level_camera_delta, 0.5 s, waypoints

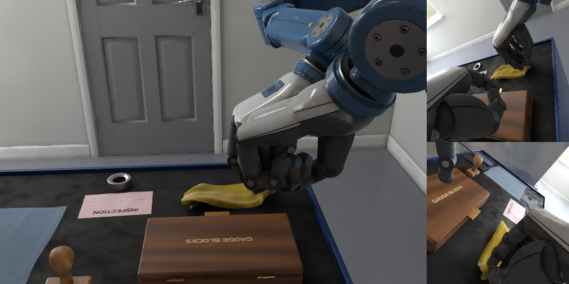R 79 415 708, -2 100 -6, -99 -3 -11, 0, tips 22 62 174, 31 80 178, 5 76 176, -17 74 172, -39 76 155. L 102 322 474, 1 100 -1, 59 -1 -81, 0, tips 47 -111 134, 41 -156 172, 8 -57 90, -14 -54 83, -31 -53 77. Camera 453, -1 43 90, 100 2 0

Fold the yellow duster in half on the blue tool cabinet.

R500499500500499500500t501515494i499486495m500497498l499501500 L500500500t500500500i500501500m500500500r501500500l500500500
